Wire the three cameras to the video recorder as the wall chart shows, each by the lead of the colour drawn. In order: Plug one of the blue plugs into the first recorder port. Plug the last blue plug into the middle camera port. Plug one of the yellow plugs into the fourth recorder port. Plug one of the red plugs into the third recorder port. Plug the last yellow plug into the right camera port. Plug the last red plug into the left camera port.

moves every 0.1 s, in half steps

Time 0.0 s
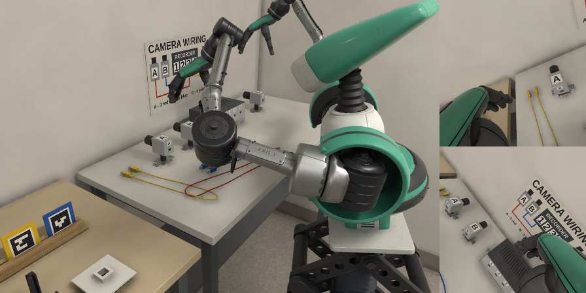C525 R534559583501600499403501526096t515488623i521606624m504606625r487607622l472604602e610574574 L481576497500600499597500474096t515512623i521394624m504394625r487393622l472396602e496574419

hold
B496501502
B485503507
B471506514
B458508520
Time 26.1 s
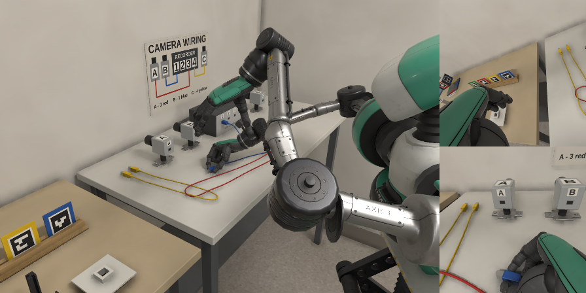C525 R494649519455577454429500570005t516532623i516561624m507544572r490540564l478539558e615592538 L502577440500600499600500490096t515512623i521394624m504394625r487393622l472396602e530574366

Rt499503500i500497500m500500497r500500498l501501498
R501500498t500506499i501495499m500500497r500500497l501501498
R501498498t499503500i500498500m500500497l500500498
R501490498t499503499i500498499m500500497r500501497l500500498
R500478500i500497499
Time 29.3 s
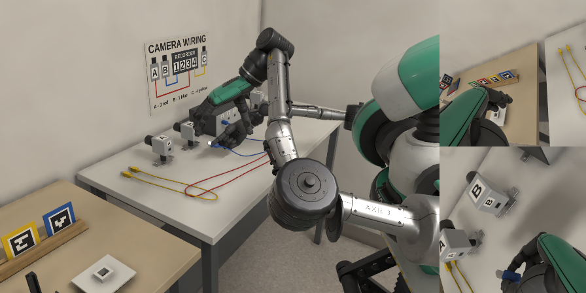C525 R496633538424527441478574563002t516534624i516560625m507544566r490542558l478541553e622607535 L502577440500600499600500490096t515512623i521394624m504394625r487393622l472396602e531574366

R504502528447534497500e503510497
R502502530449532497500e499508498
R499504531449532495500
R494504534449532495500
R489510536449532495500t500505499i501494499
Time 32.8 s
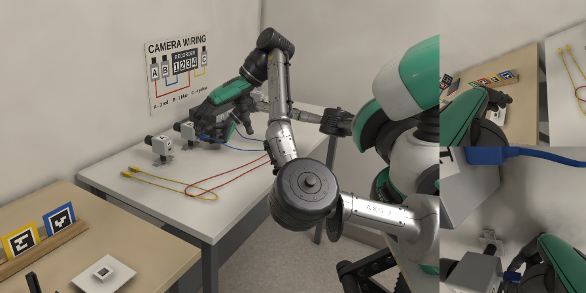C525 R483637565404506474507600499001t514536624i517559625m507545564r490543557l478541552e601610533 L503577440500600499600500490096t515512623i521394624m504394625r487393622l472396602e531574366

R487492500i506468483m500500499l500501500
R487490502t505531485r500500499
R487490502
R487490502m500500499
R485490502
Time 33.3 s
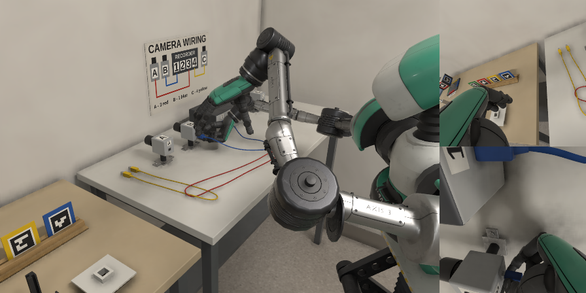C525 R482637565404507474508600498000t514538623i516560625m507545563r490543556l478542551e598610533 L503576440500600499600500490096t515512623i521394624m504394625r487393622l472396602e531574366

R484492504
R484492506
R484492504
R487492502
hold
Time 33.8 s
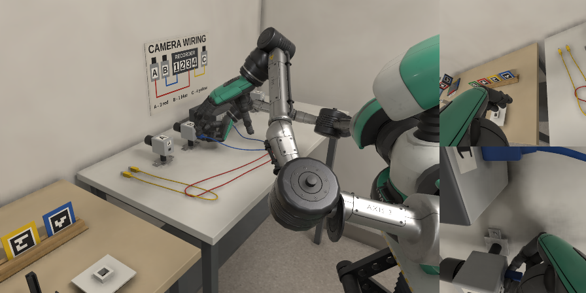C525 R481637566404507474508600498000t513538623i515560626m507545563r490543556l478542551e596611532 L503576440500600499600500490096t515512623i521394624m504394625r487393622l472396602e531574366

R494496500
R500500500
R505502497
R507502496
R506502495t504528487i506469485r500501499l500500499
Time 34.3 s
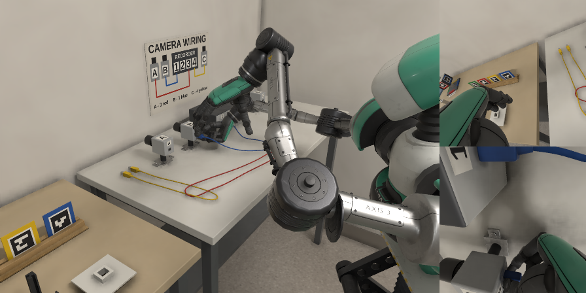C525 R481637566403506475507600499000t515537624i516559625m507545563r490543556l478542551e598611533 L502577440500600499600499491096t515512623i521394624m504394625r487393622l472396602e530574366

R505502497t504530486i506468484
Rt505532485i507467483
Rl501500500
Rt504531485
R502500499t502522490i504477489m500500502r500499502l501500501
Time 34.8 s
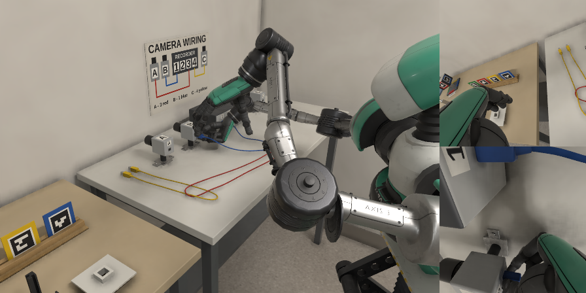C525 R481637566403506475506600499001t515536624i516558625m507545563r490543555l478542551e598611533 L502577440501600499600499490096t515512623i521394624m504394625r487393622l472396602e531574366

R502500499500500500500t501504497i501495497m499499504r500498506l501498505
R516498501t500491500i499508500m499497508r500499506l500499506
R535494502t500490500i498510500m499499509r500498508l501498507e544478515
R555484506t500489501i498510501m500500506l500499504
R562474504t500495501i499505501m500501504l501499503
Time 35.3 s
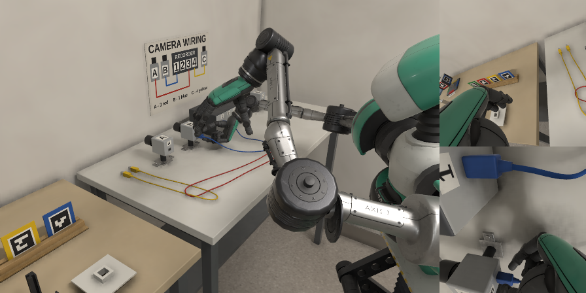C525 R488636566403506475507600499014t515527624i515567625m506543573r490540565l479540558e606607535 L502577440501600499600499490096t515512623i521394624m504394625r487393622l472396602e530574366

R554460499i500501500e559458513
R544448492t500501500i500499500r500500501l500500501e547486504
R538428492
R533414493
R526416495
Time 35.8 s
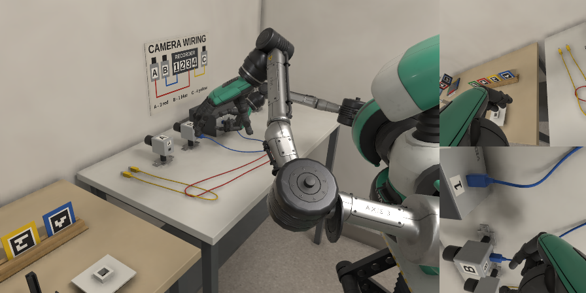C525 R499621565403506475507600499015t515525624i515569626m506543574r490540566l479539560e617602536 L502577440501600499600499490096t515512623i521394624m504394625r487393622l472396602e530574366

R524432497
R520452497
R515468498
R508486500
R504494501
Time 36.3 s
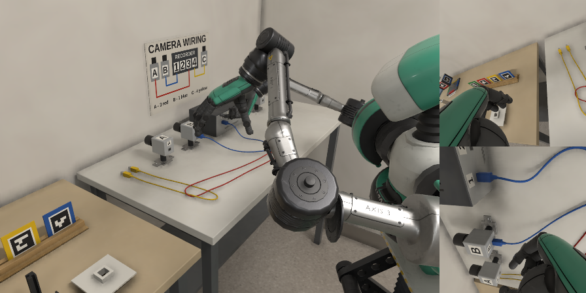C525 R503610565403506475507600499015t515525624i515569626m506543574r490540566l479539560e619603536 L502577440500600499600499490096t515512623i521394624m504394625r487393622l472396602e530574366

hold
hold
R501500498
R501500498500502500500 B503504502
B509512506
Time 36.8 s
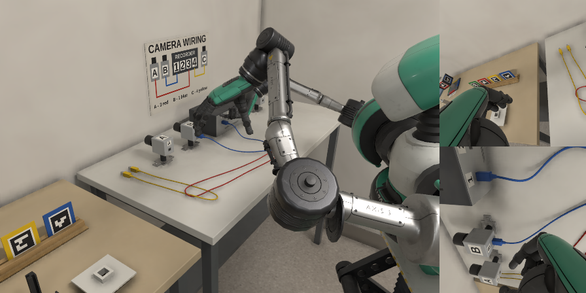C525 R502610564403506475506600498015t515525624i515569626m506543574r490540566l479539560e618604536 L502576439500600499600500491096t515512623i521394624m504394625r487393622l472396602e530574365

B516521511
B521529516
B526537520
B531543524
B535548526
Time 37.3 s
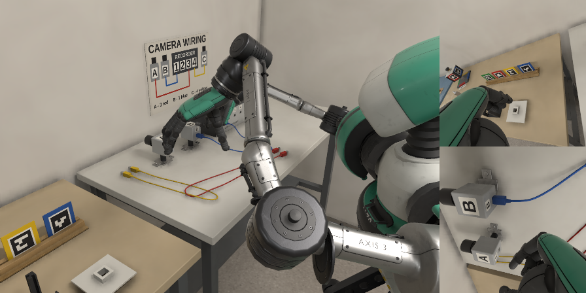C525 R481610542405506469507600499015t515525624i515569626m506543574r490540566l479539560e598604520 L488576417500600499600500497096t515512623i521394624m504394625r487393622l472396602e520574345

B538552528
B539555529
B540556531
B539556530
B538553529
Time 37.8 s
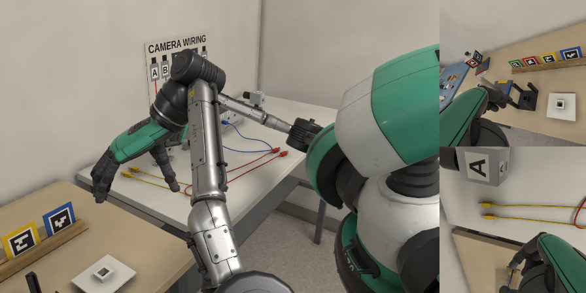C525 R442610495409506459507600500015t515525624i515569626m506543574r490540566l479539560e564604491 L463577372501600500600499508096t515512623i521394624m504394625r487393622l472396602e505574308

B535549526
B532544524
B527538520
B522530516
B516521512
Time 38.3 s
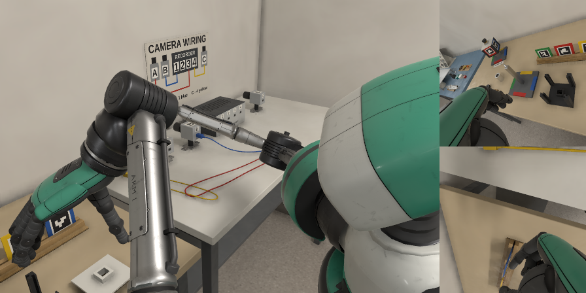C525 R421610464412506453507600501015t515525624i515569626m506543574r490540566l479539560e541604466 L451577343501600500599499515096t515512623i521394624m504394625r487393622l472396602e497574279

B510513507
hold
hold
hold
hold
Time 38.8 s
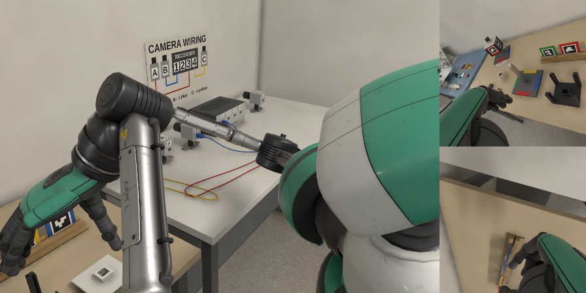C525 R419610460413506451507600500015t515525624i515569626m506543574r490540566l479539560e538604462 L450576339500600499599500516096t515512623i521394624m504394625r487393622l472396602e496574275

hold
R502502513509500497500t500501500i500498500
R505506533521500492500t500504499i500495499r500500499l500500499
R509508548533502487500t500501500i500498500r499500500l501500500
R509508555541502483500r499500500
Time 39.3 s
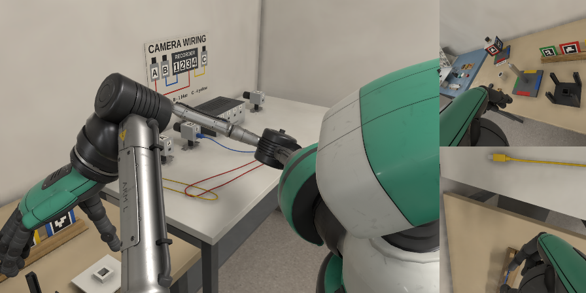C525 R419611465413517453512598514012t515528624i515565625m506543574r490540566l479539559e537601462 L450577339501600500599500516096t515512623i521394624m504394625r487393622l472396602e496574275

R510508557548502479500r500500501
R508506559553504476500
R508506557555504477500
R507506554555504477500
R507508552555504477500
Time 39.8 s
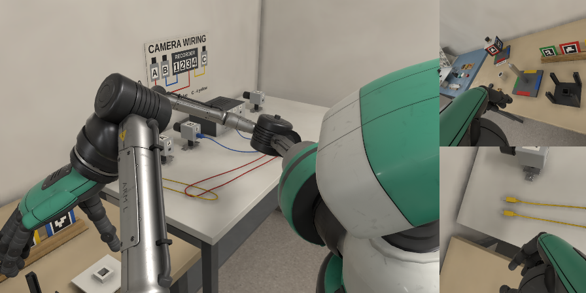C525 R422615481419551470530579554013t515527624i515567626m506543574r490540567l479539560e534591463 L450577339501600500599500516096t515512623i521394624m504394625r487393622l472396602e496574275

R507510552557504477500
R506514550557502477500
R507516548555502477500
R505520547555504477500
R505526547554504479500
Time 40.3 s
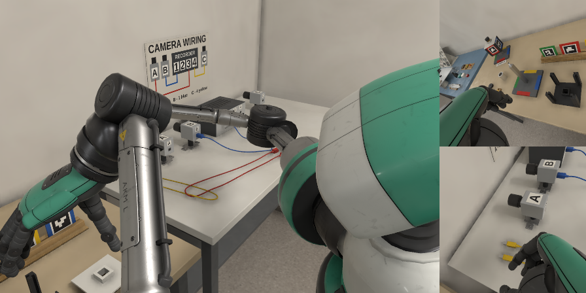C525 R424619495432574502543537583013t515527624i515567626m506543574r490540567l479539560e530584462 L450577339501600500599500516096t515512623i521394624m504394625r487393622l472396602e496574275

R504532543552502480500
R505538539545502482500
R505542533533502487500
R505544526519502493500
R503536518509502497500
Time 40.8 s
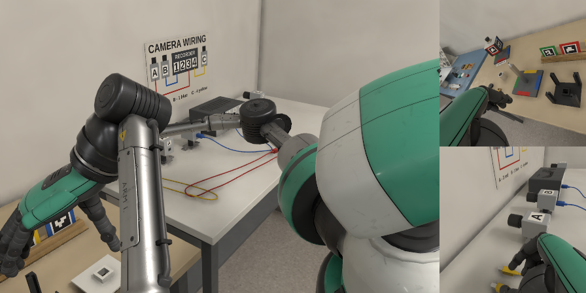C525 R426631506443577530547501588013t515527624i515567626m506543574r490540567l479539560e525580460 L450577339501600500599500516096t515512623i521394624m504394625r487393622l472396602e496574275

R503524511
R503512505500500500500
hold
hold
hold
hold
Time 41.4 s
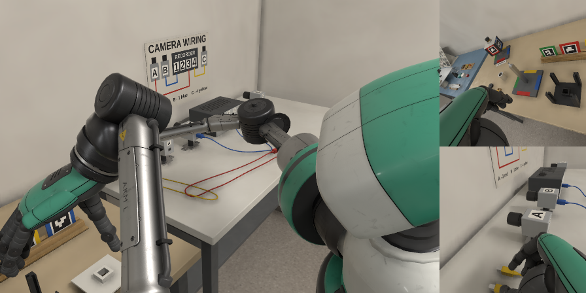C525 R426633507443577530547500588013t515527624i515567626m506543574r490540567l479539560e524580460 L450577339501600500599500516096t515512623i521394624m504394625r487393622l472396602e496574275

R494516498
R486530498
R482540499
R482538499
R488530498
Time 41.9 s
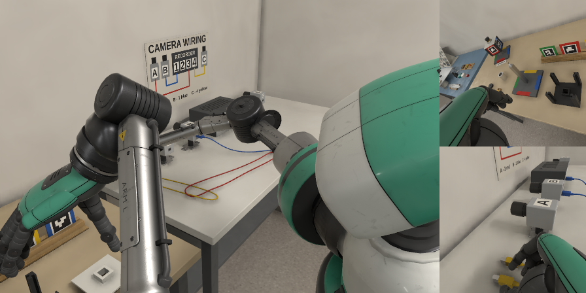C525 R422641507443577530547500588013t515527624i515567626m506543574r490540567l479539560e517577457 L450577339501600500599500516096t515512623i521394624m504394625r487393622l472396602e496574275

R492518498
R496508499
hold
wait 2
R501502502
R499506504500498500500
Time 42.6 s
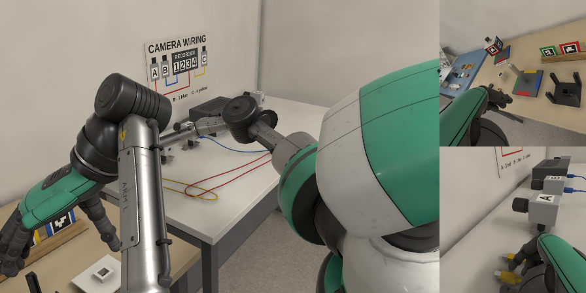C525 R421643507443577530547500588013t515527624i515567626m506543574r490540567l479539560e515577455 L450577339501600500599500516096t515512623i521394624m504394625r487393622l472396602e496574275

R496508505
R496508505500498500500
R496508505
R496508505500498500500
R496508505
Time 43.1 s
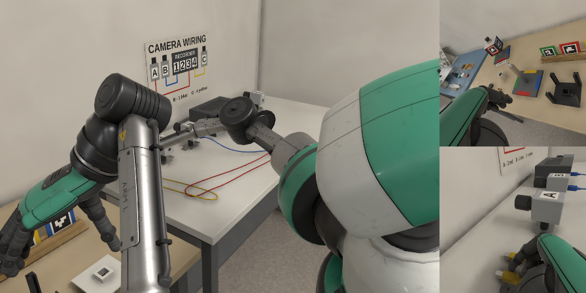C525 R420646508443577529545500589013t515527624i515567626m506543574r490540567l479539560e513577454 L450577339501600500599500516096t515512623i521394624m504394625r487393622l472396602e496574275

R496508505
R499510504
R499510502
R499512502
R500510500
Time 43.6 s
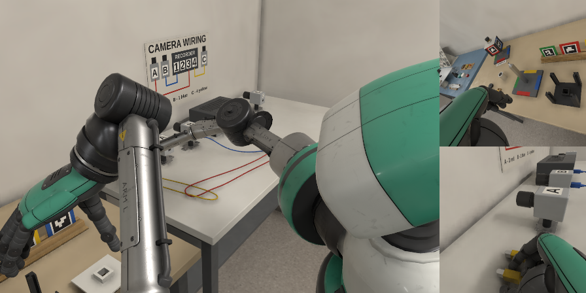C525 R420648509443577529545500589013t515527624i515567626m506543574r490540567l479539560e511578453 L450577339501600500599500516096t515512623i521394624m504394625r487393622l472396602e496574275

R500510500
R502508501t500504500i500496500
R500500500i500495499r500500499
R501502502t500509498i501490497m500500498r500500497l500500498
R499502502t500513496i502486495m500500497l500500497
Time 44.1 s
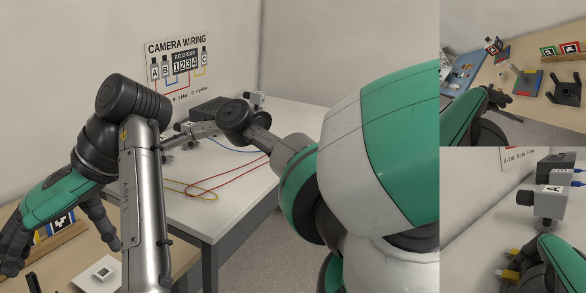C525 R420649509443577529545500589007t516531624i516561625m506543574r490540566l479539559e511578453 L450577339501600500599500516096t515512623i521394624m504394625r487393622l472396602e496574275

Rm500500497r500500497
Ri501492498m500500497r500500497l501500497
Rm500500497r500500497
Rt500506499i501493499m500500497r500500497l501501498
R502502501t499501500i500498500m500500497r500500497l500500498
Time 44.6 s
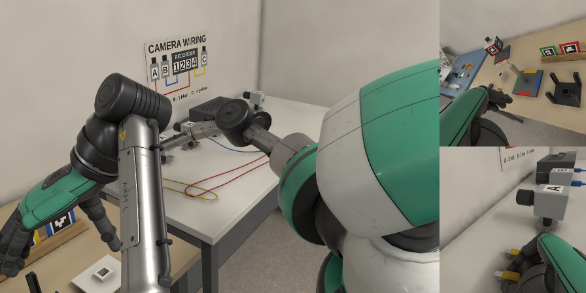C525 R420649510443577529545500589002t516534623i516558625m506544569r490540561l479540555e511578453 L450577339501600500599500516096t515512623i521394624m504394625r487393622l472396602e496574275

Rm500500497l500500498
R502494501m500500497r500501498l500501498
R503484497t499504499i500496498
R517466486t500502499i500498499m500501498l500501499
R536452469t500504499i500497499m500501499r499502499
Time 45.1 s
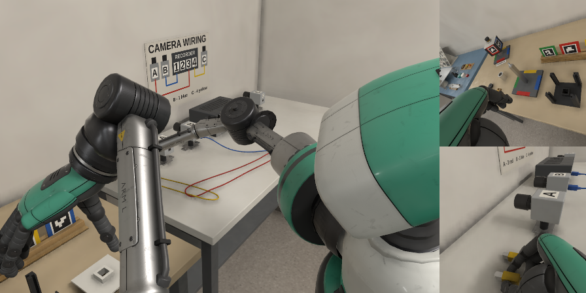C525 R422645508443577529545500589004t516533623i516559624m506544565r490541558l479541552e514578455 L449577339501600500599499516096t515512623i521394624m504394625r487393622l472396602e496574275

R551446455t501505499i501496499
R558452444t501506499i501494499
R558460440t501507498i501493498m500500499r500501499
R558464440t501508498i501492497l500501499e570602510
R559464440t500509498i501491497m500500499
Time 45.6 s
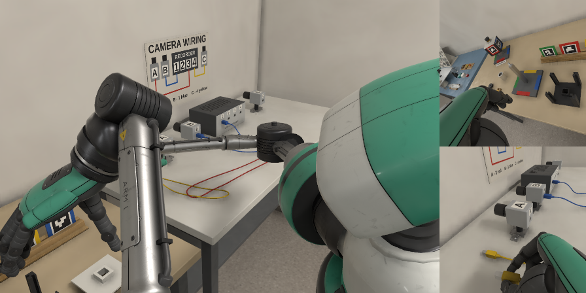C525 R437633493443577528545500589003t516533624i516558624m506545564r490543557l478541552e536596463 L450577339501600500599499516096t515512623i521394624m504394625r487393622l472396602e496574275

R561464443t501510497i502490496m500500499r500500499
R560462445i502490497
R560462447t501511497
R542472463
R520488483
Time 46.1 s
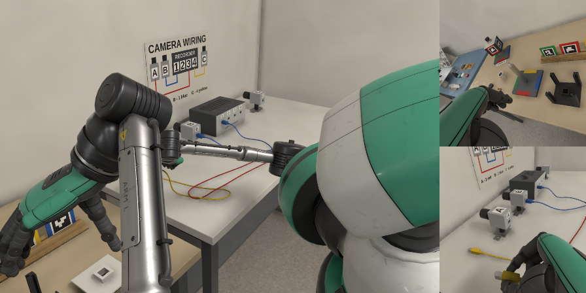C525 R450625481442576529545500589002t516534624i517558625m507545563r490543556l478542551e546609461 L450576339501600500599500516096t515512623i521394624m504394625r487393622l472396602e496574275

Rt501509497
R500500500500500500500t500505499i500494498
Rt500503499i500496499
Rm500500502r500500501l501499501 B499499499
B498495497
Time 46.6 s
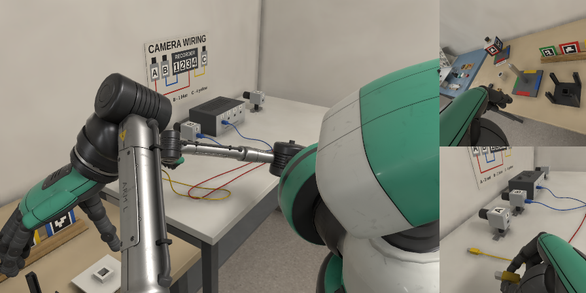C525 R450625481442576529545500589003t516533624i516559625m507545564r490543557l478541552e547609461 L450577339501600500599499516096t515512623i521394624m504394625r487393622l472396602e496574275

Rt501505499r500499502 B496491494
B495487491
B493483488
B491478485
B488474482
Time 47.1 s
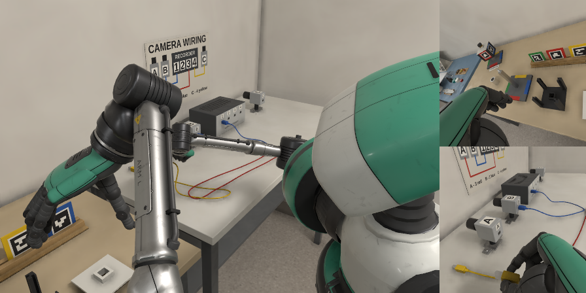C525 R458625495444576532549500587003t517533624i516559625m507545565r490542558l479541552e553609470 L452577353501600500599499512096t515512623i521394624m504394625r487393622l472396602e495574285

B487471480
B485467478
B484464475
B482461473
B481459471
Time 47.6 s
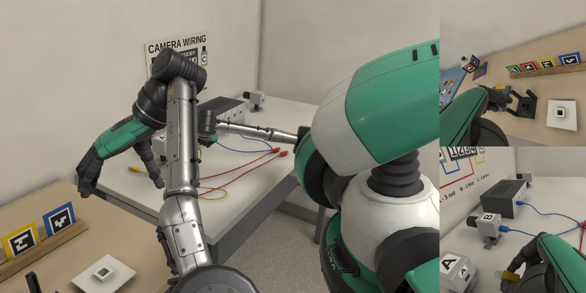C525 R478625524447576536556500583003t517533624i516559625m507545565r490542558l479541552e569609489 L459577383501600500600499503096t515512623i521394624m504394625r487393622l472396602e497574310

B480456470
B480454469
B479453468
B478452467
B477452466
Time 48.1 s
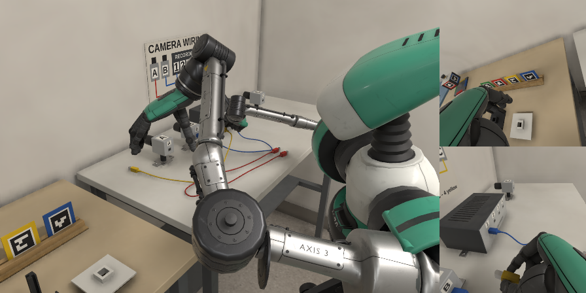C525 R507625559451577542565500576003t517533624i516559625m507545565r490542558l479541552e593609514 L473577421501600499600499492096t515512623i521394624m504394625r487393622l472396602e501574344

B478451466
B478451466
B478451467
Rt499504499i501494498m500500501l500500501 B478453467
B479454468
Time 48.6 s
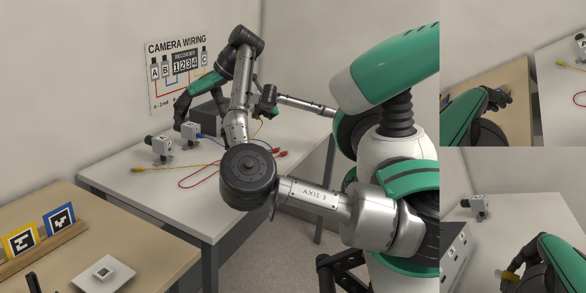C525 R542625592457577547574500568003t517533624i516558625m507545565r490542558l479541553e622609537 L491577459500600499598499480096t515512623i521394624m504394625r487393622l472396602e510574379

B480456469
B481457471
B482460472
B483463474
B484466477
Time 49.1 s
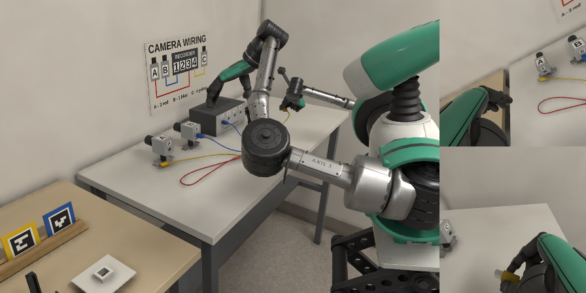C525 R574625616461577552580500560003t517533624i516558625m507545566r490542559l478541553e649609553 L510577489500600499595500470096t515512623i521394624m504394625r487393622l472396602e521574408

B486469479
B488472481
B490476484
B491480487
B493485489
